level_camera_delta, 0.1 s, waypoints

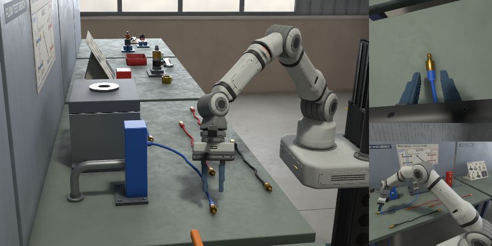R 85 570 1185, 0 90 -43, -100 0 -1, 32. Camera 630, 0 31 95, 100 -1 0

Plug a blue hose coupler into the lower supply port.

R498529500501502500500
